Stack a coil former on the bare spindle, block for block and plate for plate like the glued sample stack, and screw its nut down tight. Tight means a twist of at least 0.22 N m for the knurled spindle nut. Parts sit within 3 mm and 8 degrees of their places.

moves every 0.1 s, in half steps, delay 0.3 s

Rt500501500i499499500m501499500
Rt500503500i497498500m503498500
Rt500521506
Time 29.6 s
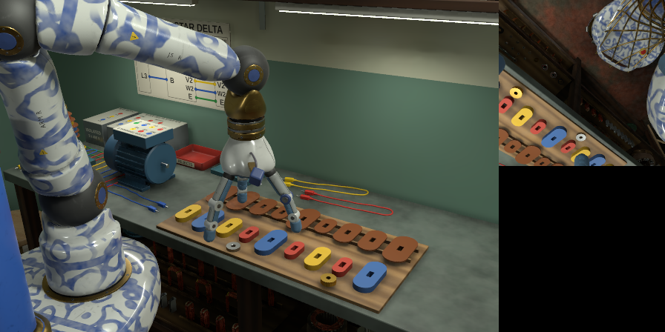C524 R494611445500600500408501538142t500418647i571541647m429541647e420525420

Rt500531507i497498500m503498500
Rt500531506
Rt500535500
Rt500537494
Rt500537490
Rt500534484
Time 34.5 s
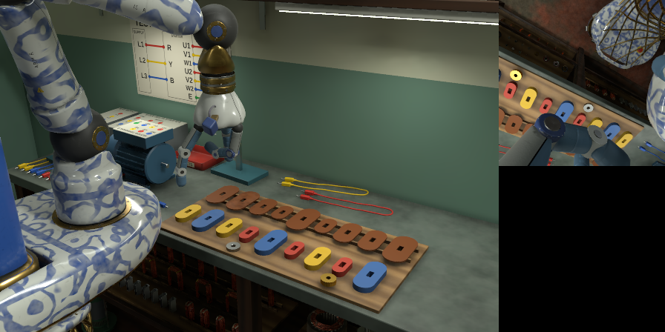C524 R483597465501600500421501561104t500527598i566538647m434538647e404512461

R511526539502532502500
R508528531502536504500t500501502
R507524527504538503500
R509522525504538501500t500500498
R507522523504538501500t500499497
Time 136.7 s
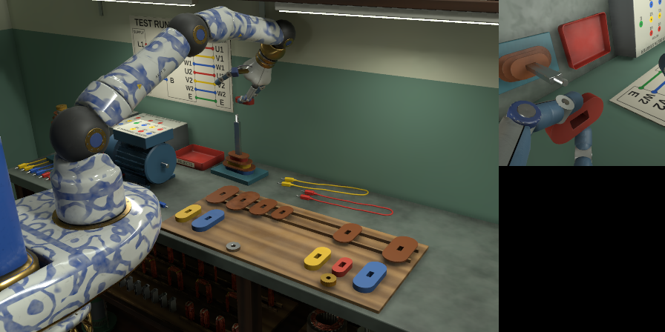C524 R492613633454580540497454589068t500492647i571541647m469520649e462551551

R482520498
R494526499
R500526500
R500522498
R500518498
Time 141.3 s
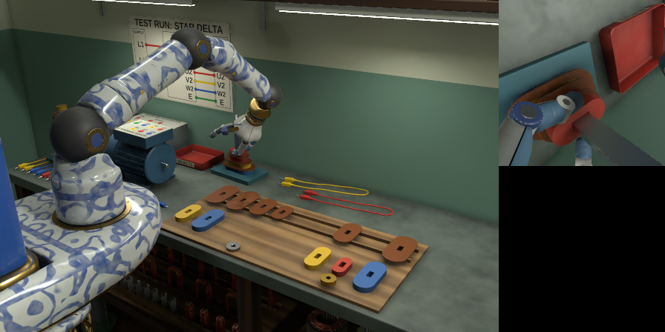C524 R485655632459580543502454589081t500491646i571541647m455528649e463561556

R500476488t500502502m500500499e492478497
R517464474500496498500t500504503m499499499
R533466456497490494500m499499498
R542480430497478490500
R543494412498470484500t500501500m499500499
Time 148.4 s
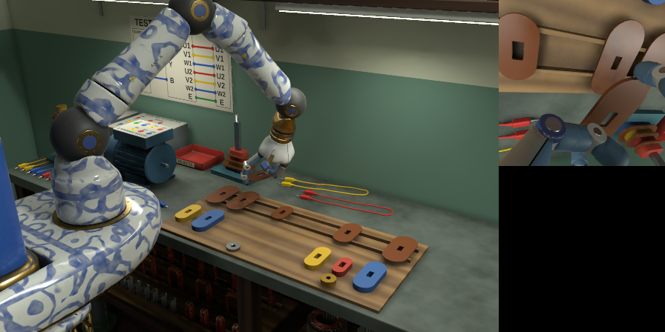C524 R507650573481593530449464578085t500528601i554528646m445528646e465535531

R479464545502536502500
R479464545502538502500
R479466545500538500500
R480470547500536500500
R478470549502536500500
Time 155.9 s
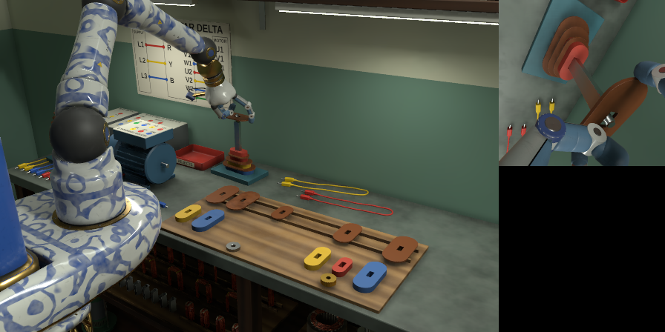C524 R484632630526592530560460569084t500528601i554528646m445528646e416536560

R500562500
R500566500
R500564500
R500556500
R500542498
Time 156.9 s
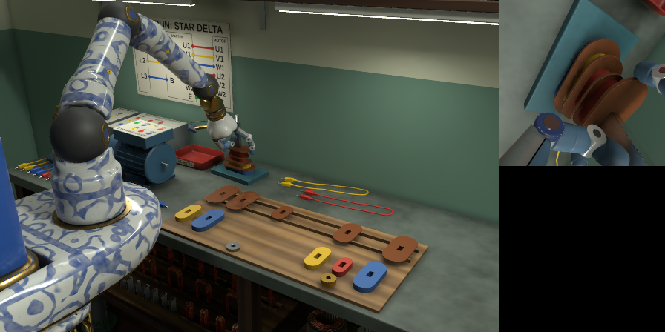C524 R483656630526592530561460569085t500528601i554528646m445528646e422547567

hold
Rt500499497i509505500m491505500
Ri510506499m490506499
Ri512507498m488507498
Ri508506499m492506499
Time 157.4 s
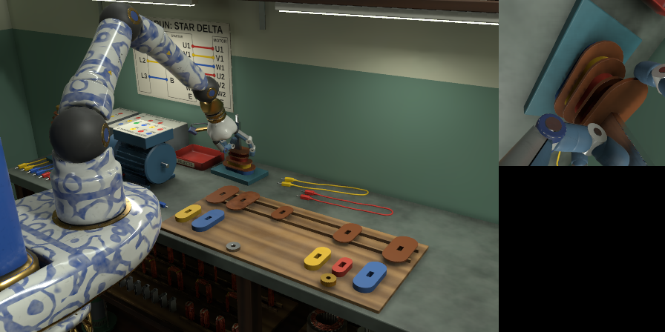C524 R483657630526592530561460569086t500528601i555528646m445529646e423547567

Ri502503500m498503500
Rt500501501i498501501m502501501
Rm504499501
Rt500501502i497500501
Rm502500501
hold
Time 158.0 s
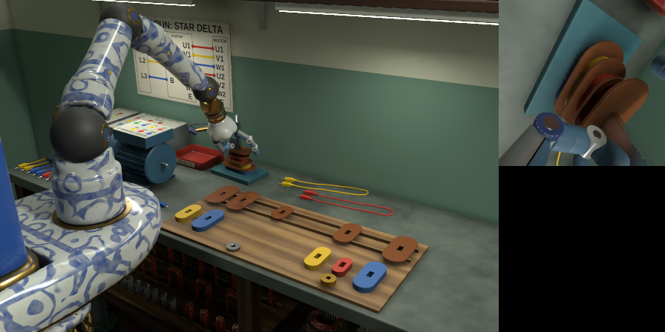C524 R483657630526592530561460569101t500528599i564536646m436536646e423547567

Rt500499498
hold
R500498500t500499498
R500488500
R498478496
R487472477500506500500
R477470459500514500500
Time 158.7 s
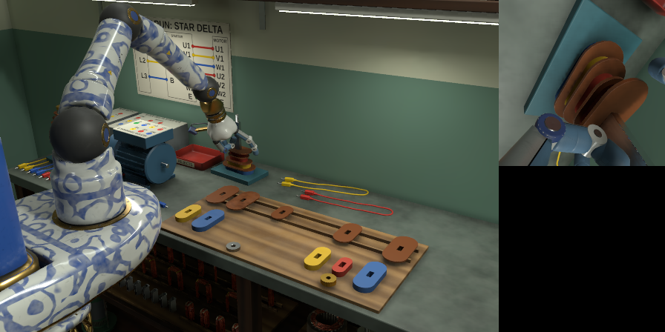C524 R483656630526592530560460569099t500527598i563536647m437536647e422547567

R469472449500524500500t500500501
R467476446500532498500
R467480450500538498500t500501502
R470484451500540498500e413502497
R469488449500540498500t500501502e413512497
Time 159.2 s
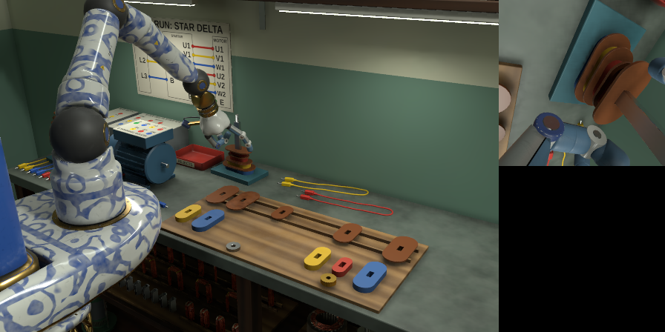C524 R478649620531591526570459558099t500527599i563536647m437536647e412538562

R469494449500540498500t500500501e417516496
R469498447498542498500t500499498e421522496
R469500449498542498500t500499497e425526497
R469506449498542498500e429532497
R470508451500540498500e435534496
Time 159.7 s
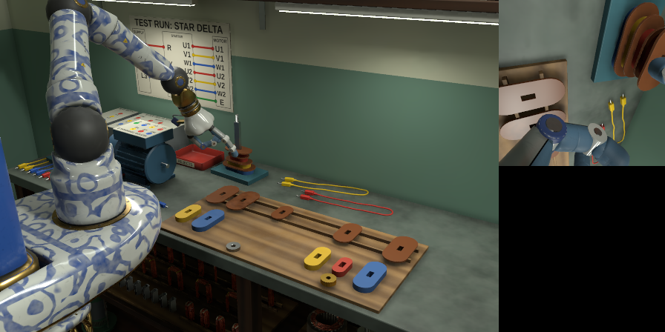C524 R470646606539591514586458530100t500528600i563536647m437536647e392540560

R470510451500540498500
R469512449498540498500
R472516451498540498500
R472518453498538498500t500500501
R472520453498538498500
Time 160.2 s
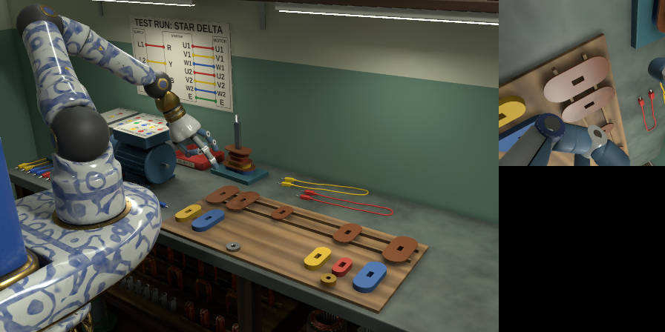C524 R462648592543590499590457496099t500527598i563536647m437536647e376547558

R472520453498538498500t500501502
R474522455498540498500
R474524455498540498500t500501502
R474528455498536500500t500500501
R474532457500530500500t500499498e482532500
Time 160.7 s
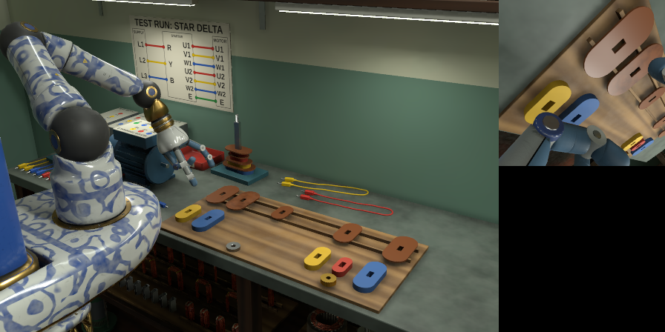C524 R454654579541590483582455465100t500528600i563536647m437536647e366557557

R480536466500522500500t500499497
R487540475498512500500
R492534487
R498524496
R500512500
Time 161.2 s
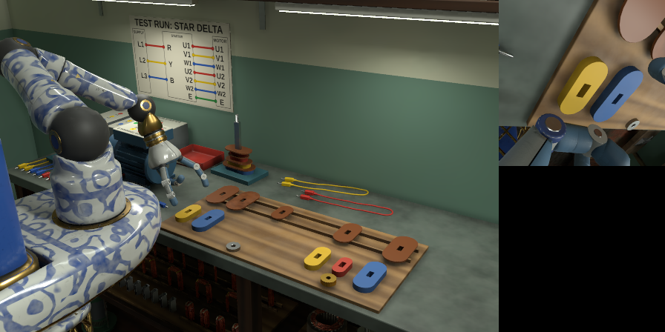C524 R448663569537589473571454447099t500527598i563536647m437536647e362565558

hold
Rt500500501
hold
R500500500t500500502
R500506502t500501502
R498516502502502500500
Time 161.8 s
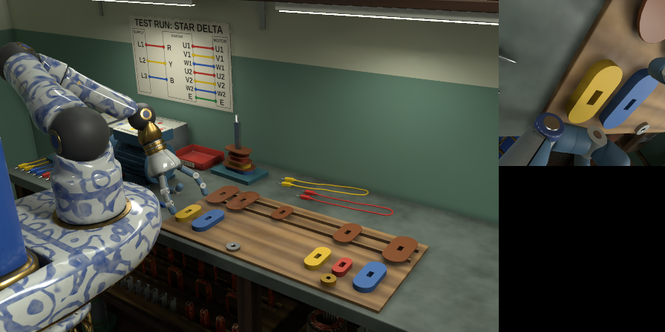C524 R448666569536589473571455447099t500527599i563536647m437536647e362566559

R498526502
R500530502t500499498
R500526500t500499497
R500516500
R500508500
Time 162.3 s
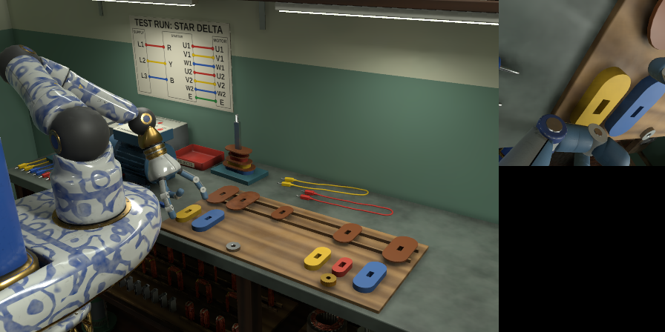C524 R448671569536589473571455446100t500528600i563536647m437536647e363569560

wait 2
Rt500500501
Ri492495500m507496500
Rt500500501i484491502m515491502
Rt500500502i484491502m515491502
Rt500501502i486492501m513492501
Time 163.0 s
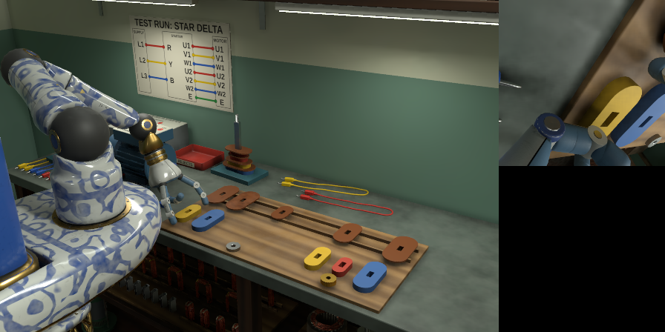C524 R448674569536589473571455446099t500527598i563536647m437536647e363571561

Rt500501502i490494499m509495499
Ri489494499m511494499
Rt500499498i486494499
Rt500499497i483494498
Ri482495499
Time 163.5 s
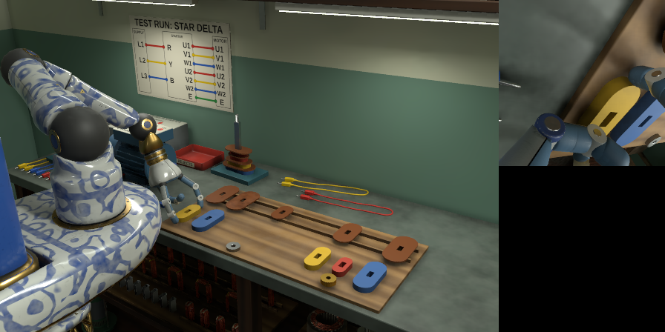C524 R448674569536589473571455446077t500528601i548526648m450527648e363571561

Rm511497500
Ri484496499m512497500
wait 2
R500492500
R500480500
R502460502500498500500
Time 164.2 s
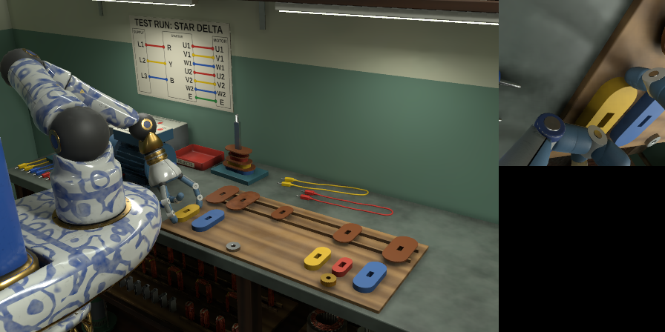C524 R448673569536589473571455446075t500527598i546525647m449526648e363571561

R505444505500492500500e492472483
R510436515498482500500
R515434524498472498500
R518438530500466498500
R520446534500464498500
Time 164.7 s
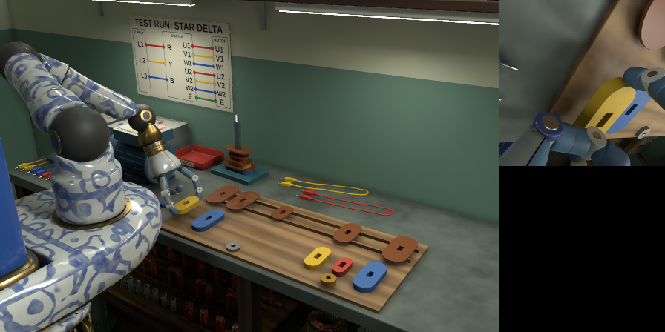C524 R448664570537589475573455449075t500527598i546524647m449525648e362564558

R523452535498464498500
R525456539498462498500
R525458541500464498500
R526460543502464498500
R528462545502462498500
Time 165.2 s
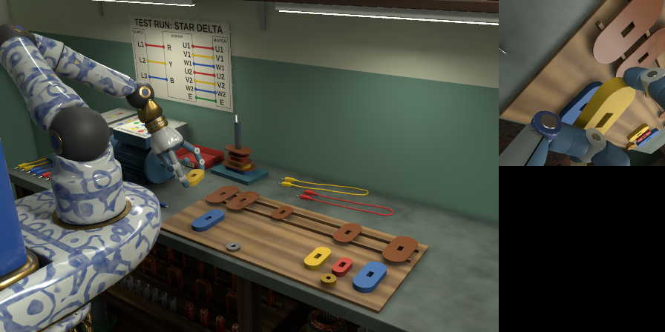C524 R454649580544589487585454475075t500527598i546524647m449525648e365552554

R530464547500462498500
R530466547500464498500
R528468547502464498500
R530468547502462498500
R530468549502462498500e550466496
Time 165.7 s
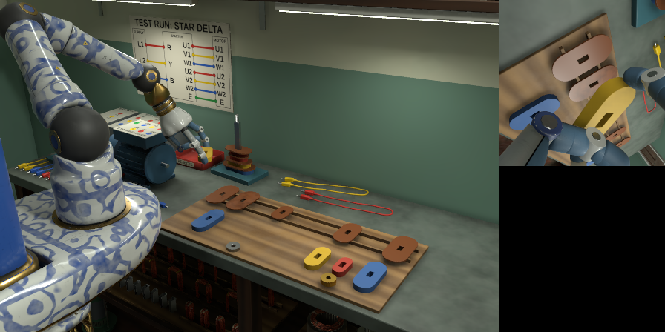C524 R461639592547588502588453505075t500527598i545524647m449525648e374541552

R530470549502464498500
R530472549502464498500
R531472551502462500500
R533474550502462500500
R532474548502464500500
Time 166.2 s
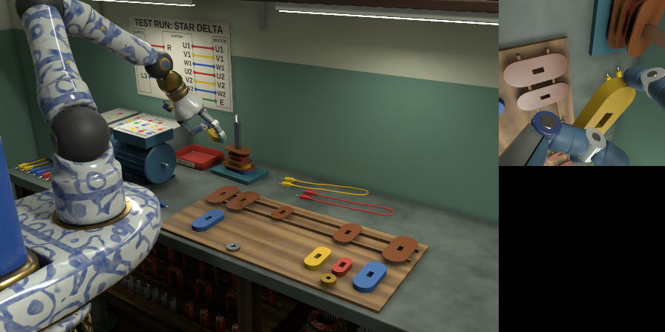C524 R468631604545587517582451531075t500527598i545524647m449525648e384534552

R530476549502466500500
R533474552502468500500
R533474552502474500500
R530478549502482500500
R523482541
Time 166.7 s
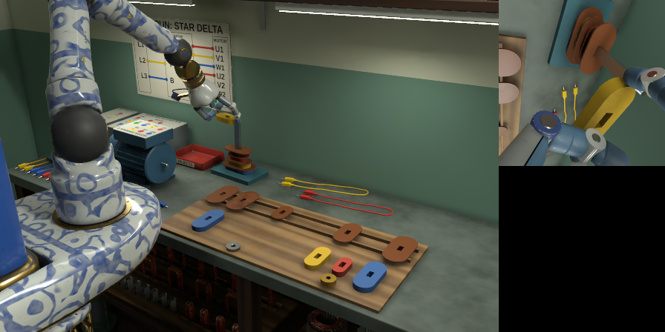C524 R477624619537587533565450558075t500527598i545524647m449525648e405527551

R516488530
R510492517
R505496507
R502498502502498500500
R500500500
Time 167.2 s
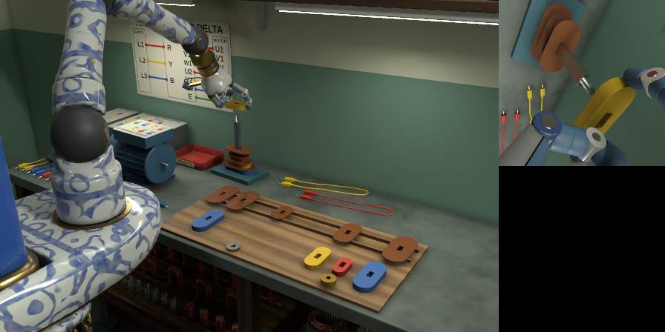C524 R484619630534587537558450564075t500527598i545524647m449525648e411529554

hold
R500500500
R498504502
R496510502
R496518501
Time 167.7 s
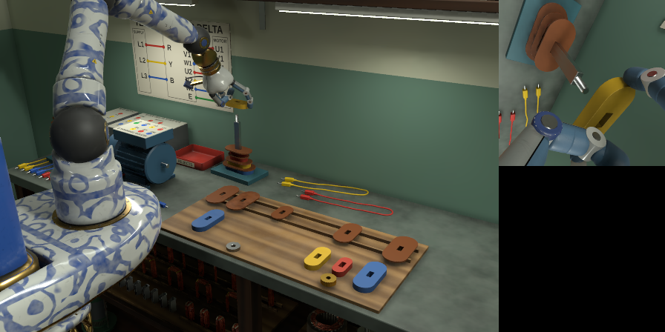C524 R484619631533586538558450564075t500527598i545524647m449525648e412529554

R498522500
R500520500
R500516500
R500514500
R500512500
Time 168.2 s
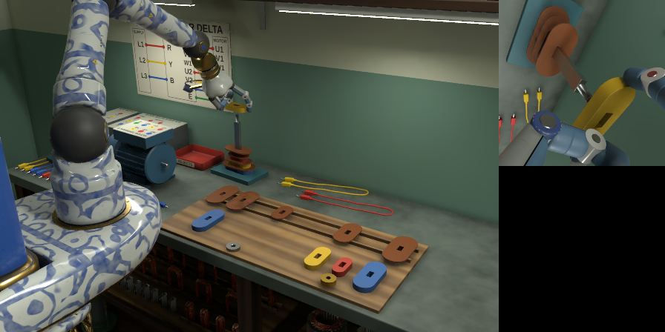C524 R484622631533586538558450564075t500527598i545524647m449525648e413530555

R500508500
hold
R500500498
hold
R500500500
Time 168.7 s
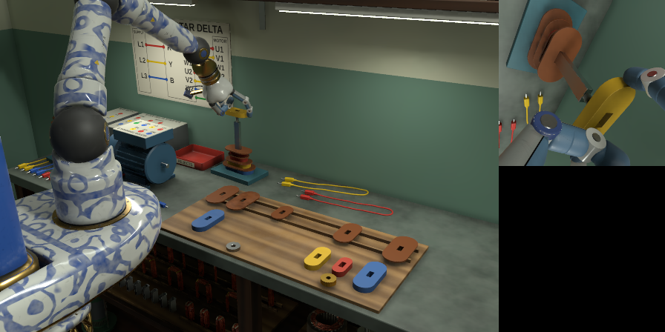C524 R484626631533586538558450564075t500527598i545524647m449525648e413532556

R500508500
R500518500
R502526500
R500530500
R500540498
R500548498e510520517
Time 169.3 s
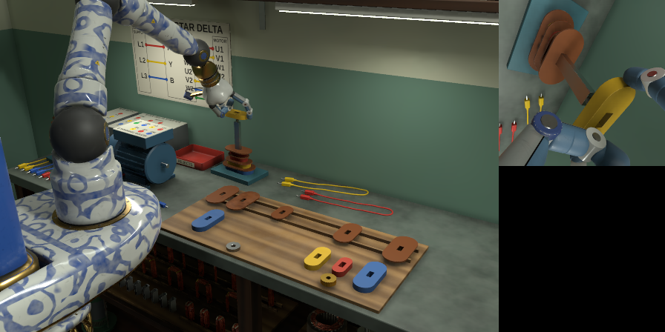C524 R484628631533586538558450564075t500527598i545524647m449525648e414532557

R500560500
R500566500
R500562500
R500552498
R500538500
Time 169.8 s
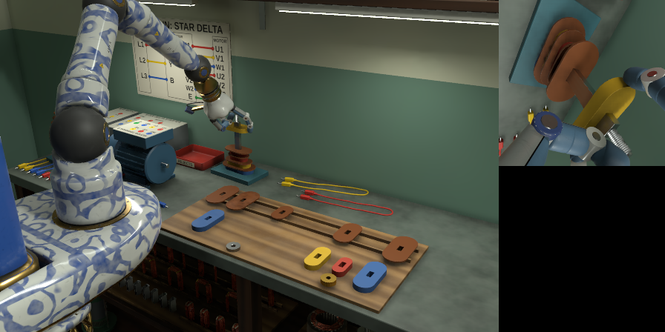C524 R483640631533586538558450564075t500527598i545524647m449525648e417537561

R500524500
R500514500
R500510498
hold
R500502500
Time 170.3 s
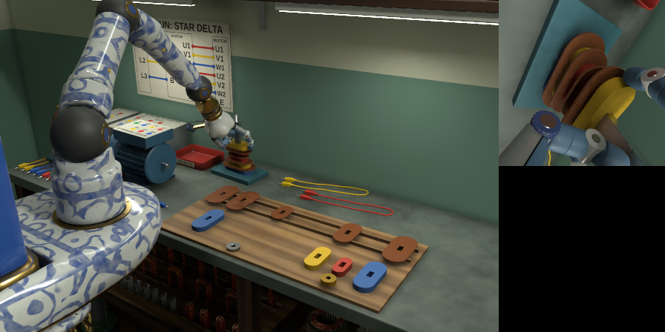C524 R484653631533586538558450564075t500527598i545524647m449525648e423543564

hold
hold
Rt500501504i510506500m491505500
Ri509505501m493504501
Ri512507500m493504501
Ri510506500m494505500
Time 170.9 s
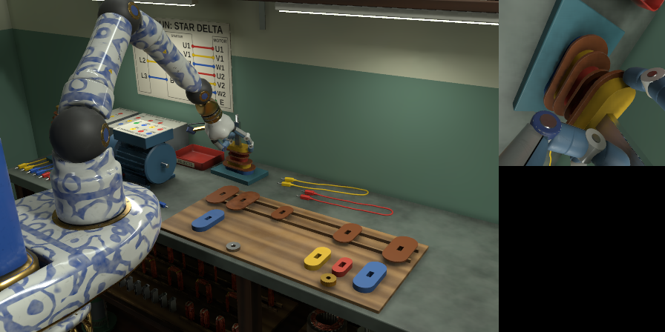C524 R484654631533586538558449564076t500527599i546524648m447526648e423543564

Ri508506500m494507500
Ri507506500m493507499
Rt500500498i506505499m493507498
Ri507505499m493506498
Ri507504499m493505498
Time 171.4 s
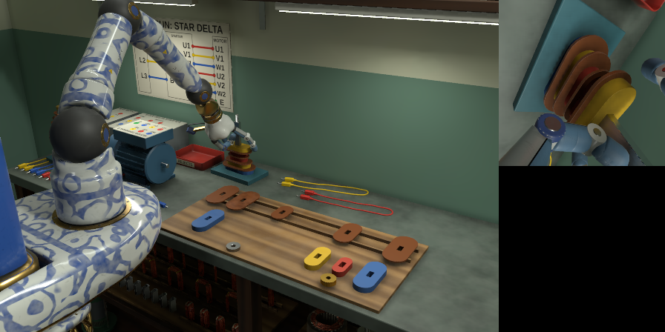C524 R484654631533586538558450564099t500528602i562534648m436535648e423543564

Ri506504498
Ri505503498
hold
R500498500t500500502
R500488500i501501500
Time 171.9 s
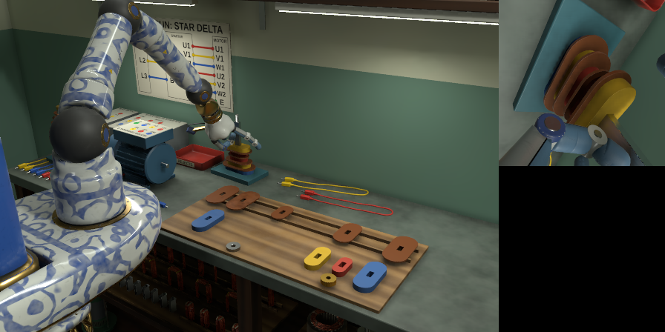C524 R484654631533586538558450564114t500528600i571541646m427542646e423543564

R498476498500502500500t500500501
R488464487500508500500t500499497
R479458476500514500500
R472460469498524502500
R474464469496534502500
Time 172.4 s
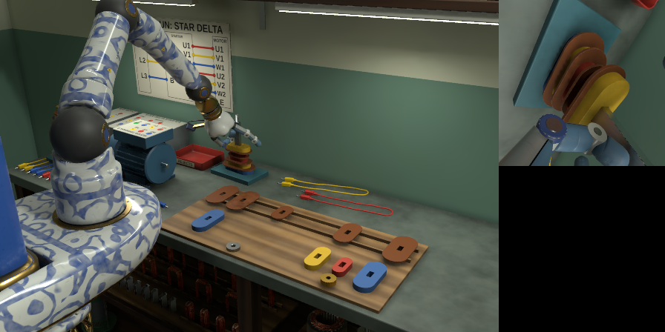C524 R483651631534586538559450563116t500528602i573542645m427542646e422542564

R472468469496538501500
R474472467498540500500
R479480462498540502500
R487488457496540502500t500500501
R492498455496540502500e442536507
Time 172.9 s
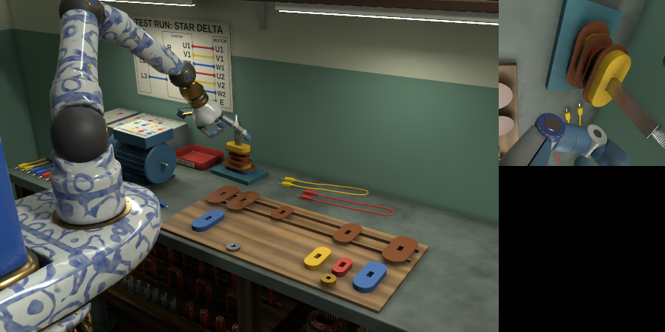C524 R476641623541587527574451547115t500527599i573542646m427542646e402539562

R498508454498540500500t500501502e455538510
R504516455498540502500e470538514
R509520457498540502500t500501502e482538516
R511524458498540502500t500500501
R513528460498540502500t500499498
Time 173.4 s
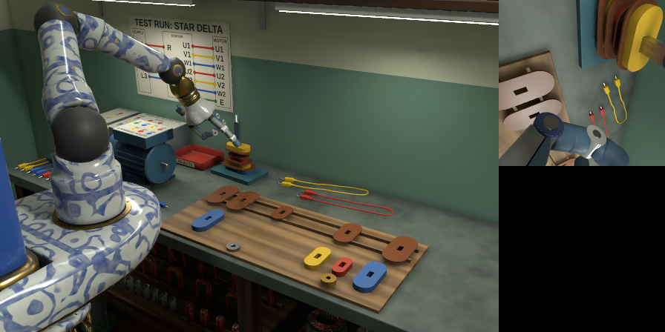C524 R474640609545589509588454515115t500528601i573542646m427542646e386548563

R515528462498538502500t500499497
R516528464499538504500
R516528464501538504500
R516530464500540502500
R516532466500538502500
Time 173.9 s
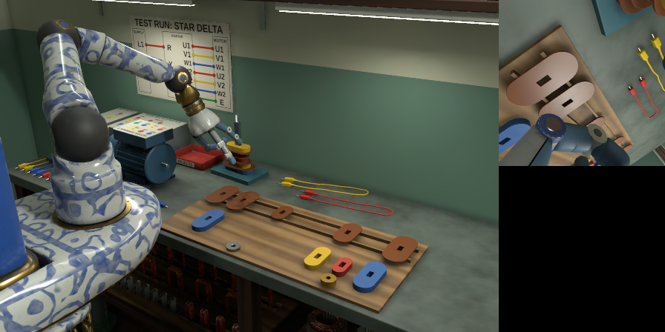C524 R477647600544590494589456486115t500527599i573542646m427542646e385555567

R514532468501538504500
R514534470501534504500t500500501e520536518
R512536470500530502500
R511542476500522500500t500501502
R508544483502512500500
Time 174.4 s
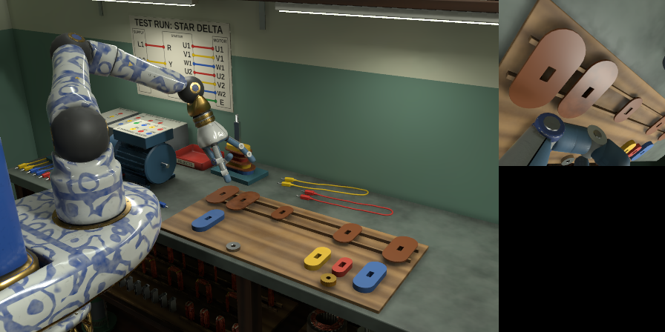C524 R481655590536591480579459455115t500527599i573542646m427542646e390564572

R505536491502506502500t500501502
R501524496t500500501
R500512498500500500500t500499498
Rt500499497
hold
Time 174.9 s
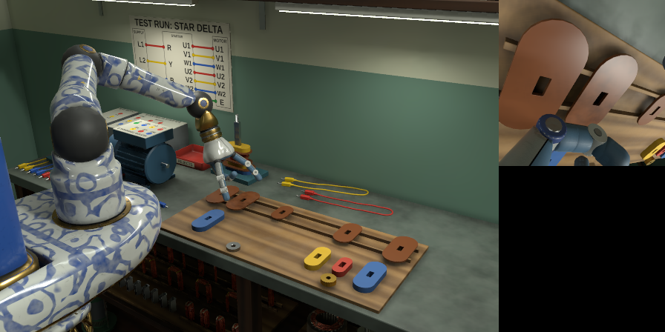C524 R483666585532591475572460444116t500528602i573542646m427542646e395572576

hold
R500506500
R500516500500498500500
R500526500
R500530498t500500501
R500526498
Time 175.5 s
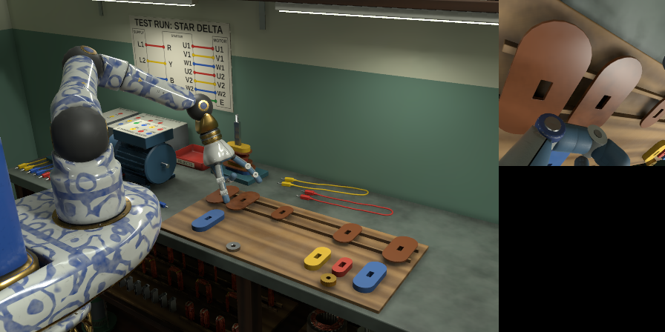C524 R483667585532591475572459444115t500527598i573542646m427542646e394573576

R500518500t500500502
Rt500501502
hold
hold
Rt500499498
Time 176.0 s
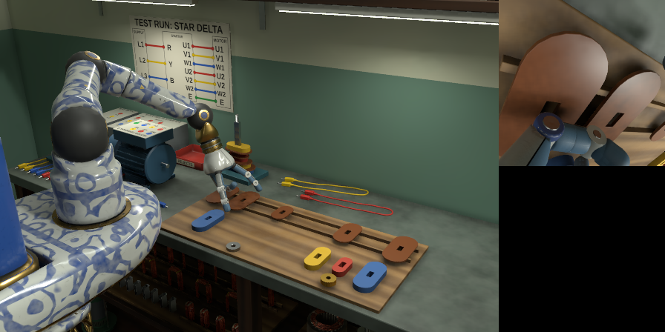C524 R483674585532591475573459445115t500527600i573542646m427542646e395576577

Rt500499497i495497500m504498500
Ri496498501
Ri495497501m505498501
Ri494496501m506497501
Rm507496501
Rt500500501i495497500
Ri494498500m507497500
Ri492499500m508497500
Rt500500502m510497501
